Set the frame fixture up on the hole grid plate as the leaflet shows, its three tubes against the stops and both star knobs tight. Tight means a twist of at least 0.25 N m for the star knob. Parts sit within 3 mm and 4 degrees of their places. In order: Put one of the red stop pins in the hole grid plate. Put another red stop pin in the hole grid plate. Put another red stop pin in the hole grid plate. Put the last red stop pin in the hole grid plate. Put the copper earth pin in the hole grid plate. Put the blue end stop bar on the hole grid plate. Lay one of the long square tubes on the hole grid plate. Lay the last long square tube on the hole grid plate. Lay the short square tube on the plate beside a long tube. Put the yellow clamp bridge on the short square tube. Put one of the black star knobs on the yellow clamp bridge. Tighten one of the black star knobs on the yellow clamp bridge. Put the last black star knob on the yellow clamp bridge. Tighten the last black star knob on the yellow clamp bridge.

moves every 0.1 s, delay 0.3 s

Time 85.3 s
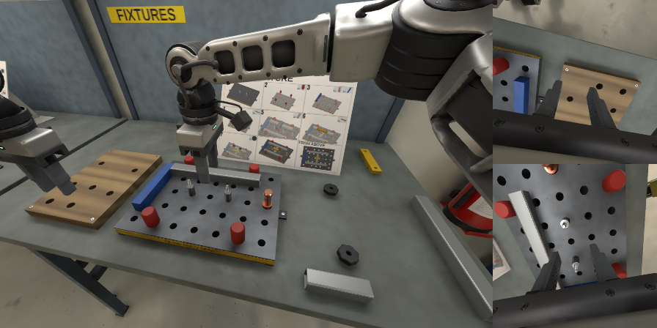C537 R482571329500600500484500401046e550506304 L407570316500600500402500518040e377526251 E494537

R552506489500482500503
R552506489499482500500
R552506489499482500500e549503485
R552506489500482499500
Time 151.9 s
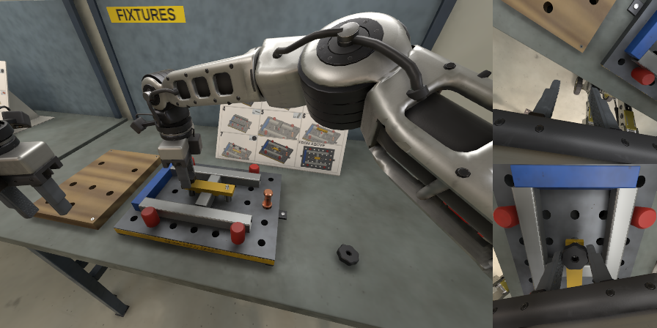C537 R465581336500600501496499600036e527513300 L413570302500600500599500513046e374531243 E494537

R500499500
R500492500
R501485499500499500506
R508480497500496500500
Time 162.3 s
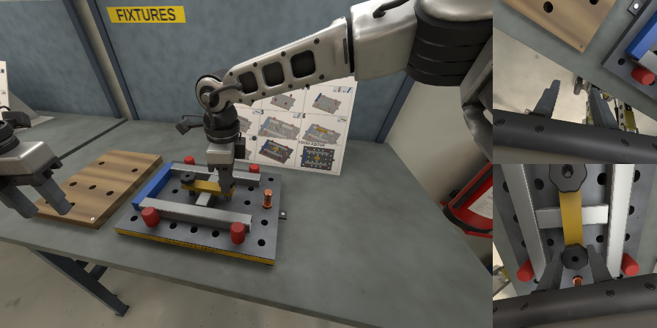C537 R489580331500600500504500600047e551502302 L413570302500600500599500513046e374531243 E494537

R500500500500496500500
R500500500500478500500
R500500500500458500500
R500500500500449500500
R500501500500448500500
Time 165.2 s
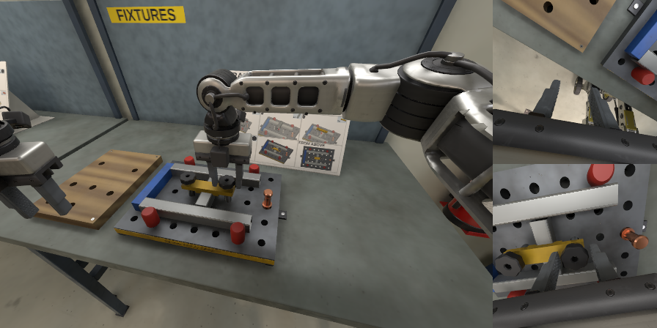C537 R489580331500600500600500508047e558523309 L413570302500600500599500513046e374531243 E494537

R500500500500470499500
R500500500500489500500
R500500500500498500500
R500500500500500500477
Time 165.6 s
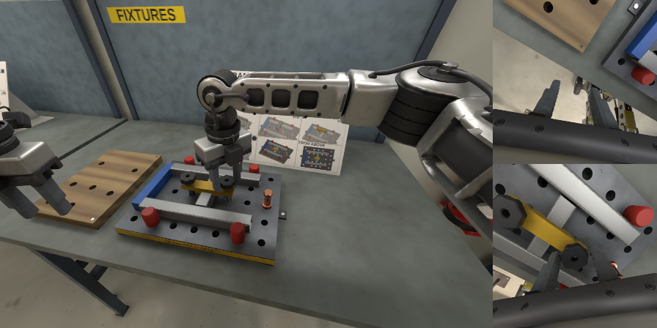C537 R489580331500600500569500573047e558525310 L413570302500600500599500513046e374531243 E494537

hold
hold
hold
hold
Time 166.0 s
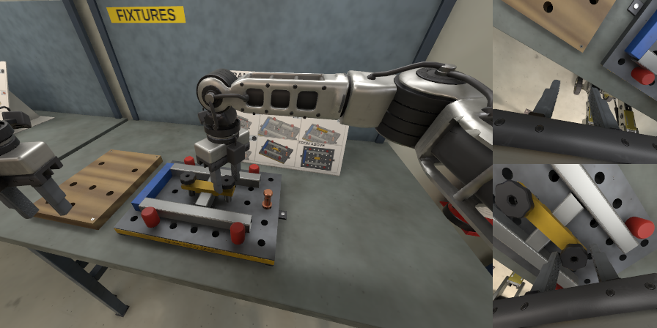C537 R489580331500600500565500576036e558525310 L413570302500600500599500513046e374531243 E494537

hold
R501500500500523500500
R501500500500545500500
R501500500500552500500e499493499
R501500500500553500500
R501500500500553500500
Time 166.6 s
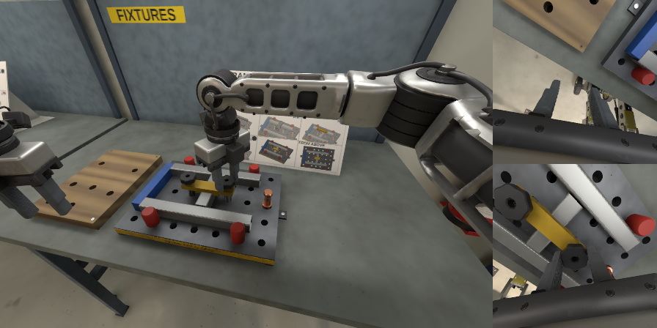C537 R489580331500600500581500559036e558524310 L413570302500600500599500513046e374531243 E494537

R501500500500553500500
R501500499500553499500
R500500499500553499500
R500500499500552500500
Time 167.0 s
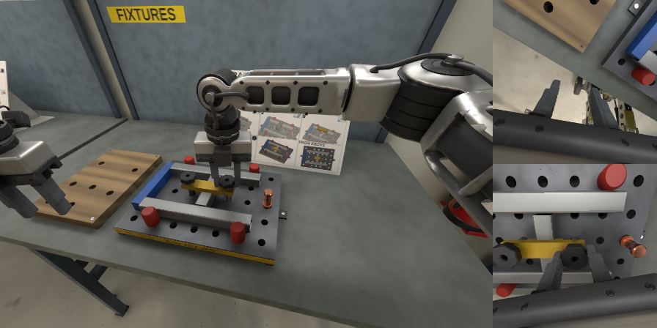C537 R489580331500600500599500483036e558521309 L413570302500600500599500513046e374531243 E494537

R500500499500552500500e500491498
R500500499500553500500
R500500499500553500500
R500500499500553500500
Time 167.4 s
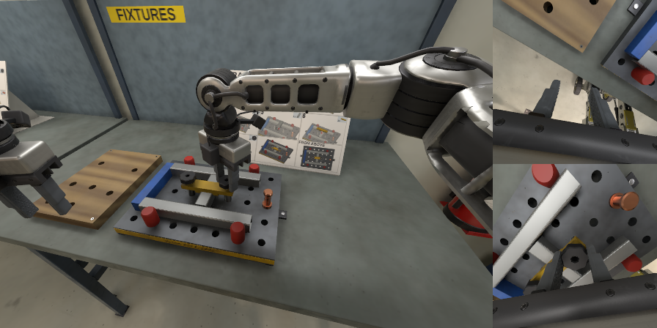C537 R489580331500600500557500418036e558519309 L413570302500600500599500513046e374530243 E494537

R500500499500552500500
R499500499500552500500
R499500499500553500500
R499500499500553500500e496490497
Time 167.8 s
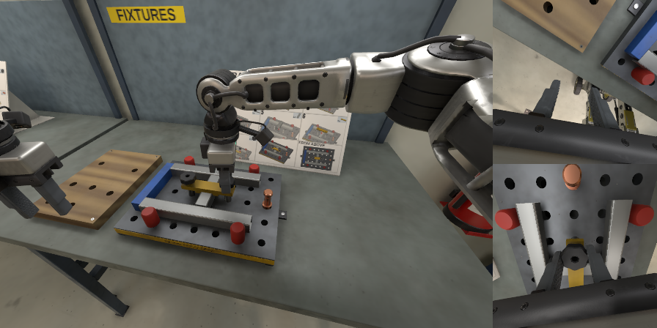C537 R489580331500600500471500404036e557517308 L413570302500600500599500513046e374531243 E494537

R499500500500553500500
R499500500500553500500
R499500500500552500500
R499500500500552500500
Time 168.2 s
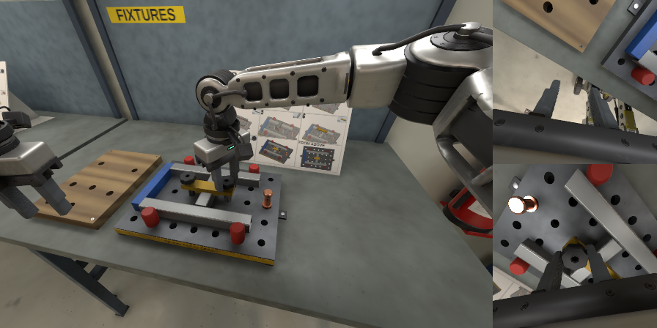C537 R489580331500600500416500445036e556513307 L413570302500600500599500513046e374531243 E494537

R499500500500553500500
R499500500500553500500
R499500501500553500500e495490496
R499500501500553500500
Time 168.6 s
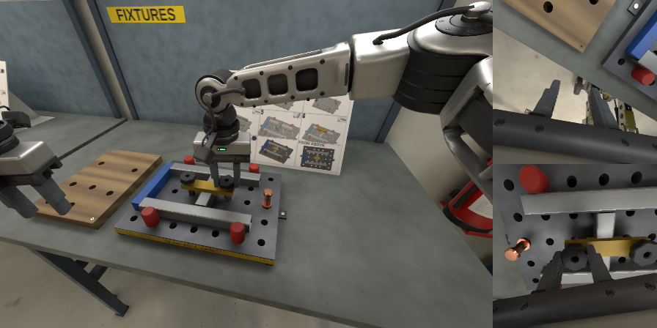C537 R489580331500600500402500521036e555510306 L413570302500600500599500513046e374531243 E494537

R500500501500552500500
R500500501500552500500
R500500501500549500500
R500500501500531500500
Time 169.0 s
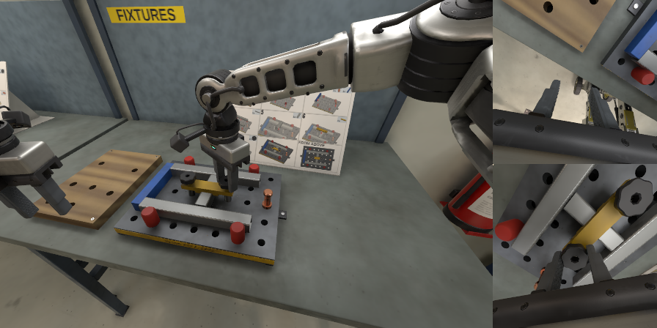C537 R489580331500600500447500585036e553506304 L413570302500600500599500513046e374531243 E494537

R500500501500511500500
hold
hold
R500500501500500500511
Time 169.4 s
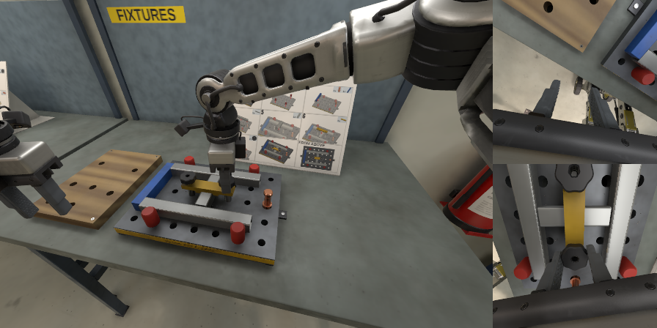C537 R489580331500600500501500600036e552503303 L413570302500600500599500513046e374531243 E494537

hold
hold
hold
R500500500500487500500
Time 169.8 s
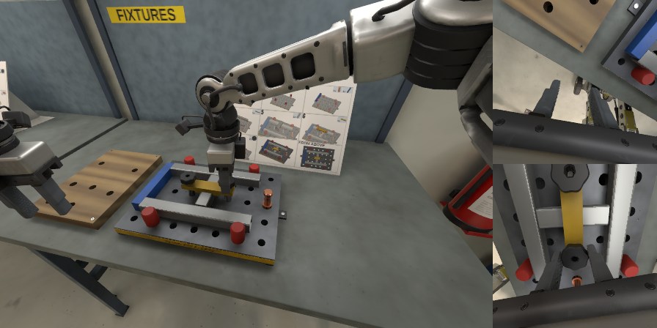C537 R489580331500600500502500600047e552503303 L413570302500600500599500513046e374531243 E494537

R500500500500465500500
R500500500500450500500
R500500500500446500500e504508504
R500500500500446500500
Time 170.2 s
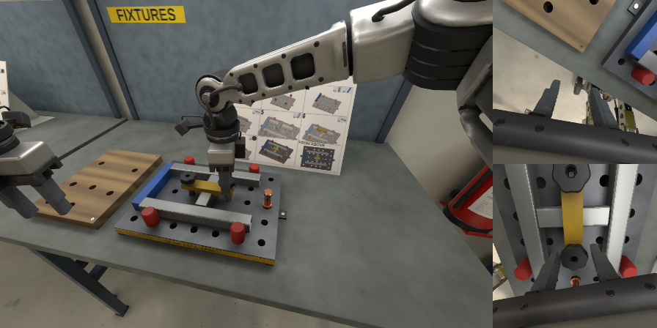C537 R489580331500600500487500599047e553505304 L413570302500600500599500513046e374531243 E494537

R500500500500445500500
R501501500500445500500
R500500500500445500500
R500500500500445500500
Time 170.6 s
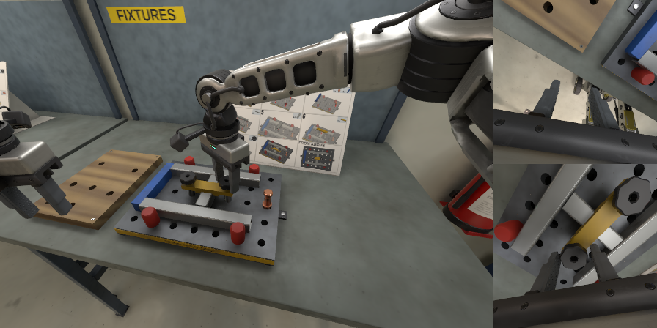C537 R489581331500600500419500558047e554509306 L413571302500600500599500513046e374531243 E494537

R500500500500445500500
R500501500500445500500
R500500500500446500500e502505501
R500500499500446500500
